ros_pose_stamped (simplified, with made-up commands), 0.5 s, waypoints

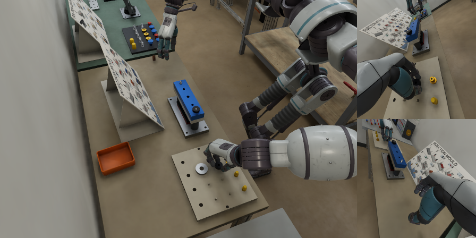R 611 -123 141, 1 0 -100, 58 81 1, 67, tips 21 14 153, 33 102 155, 9 102 154. L 517 485 49, 1 0 -100, -54 84 0, 18, tips 22 -39 152, 34 -78 154, 8 -78 154. Base. Camera 756 941 885, -12 -64 -76, -98 18 0
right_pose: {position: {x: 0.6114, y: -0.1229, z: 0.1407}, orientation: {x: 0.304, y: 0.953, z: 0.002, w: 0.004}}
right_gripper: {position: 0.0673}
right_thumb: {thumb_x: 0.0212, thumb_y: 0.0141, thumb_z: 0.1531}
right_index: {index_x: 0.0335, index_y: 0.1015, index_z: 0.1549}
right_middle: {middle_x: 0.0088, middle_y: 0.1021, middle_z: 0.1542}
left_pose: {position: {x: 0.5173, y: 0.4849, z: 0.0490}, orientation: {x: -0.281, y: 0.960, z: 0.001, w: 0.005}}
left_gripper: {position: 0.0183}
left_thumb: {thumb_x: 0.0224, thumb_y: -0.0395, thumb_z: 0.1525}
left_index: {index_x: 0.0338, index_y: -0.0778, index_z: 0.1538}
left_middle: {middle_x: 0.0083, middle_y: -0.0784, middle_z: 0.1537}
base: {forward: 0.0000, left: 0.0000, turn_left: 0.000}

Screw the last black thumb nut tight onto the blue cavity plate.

right_pose: {position: {x: 0.6118, y: -0.1228, z: 0.1401}, orientation: {x: 0.304, y: 0.953, z: 0.002, w: 0.005}}
right_gripper: {position: 0.0674}
right_thumb: {thumb_x: 0.0213, thumb_y: 0.0137, thumb_z: 0.1532}
right_index: {index_x: 0.0333, index_y: 0.1010, index_z: 0.1549}
right_middle: {middle_x: 0.0088, middle_y: 0.1023, middle_z: 0.1542}
left_pose: {position: {x: 0.5173, y: 0.4849, z: 0.0650}, orientation: {x: -0.284, y: 0.959, z: 0.002, w: 0.001}}
left_gripper: {position: 0.0041}
left_thumb: {thumb_x: 0.0231, thumb_y: -0.0613, thumb_z: 0.1457}
left_index: {index_x: 0.0318, index_y: -0.0679, index_z: 0.1509}
left_middle: {middle_x: 0.0084, middle_y: -0.0675, middle_z: 0.1498}
base: {forward: 0.0001, left: -0.0002, turn_left: 0.000}
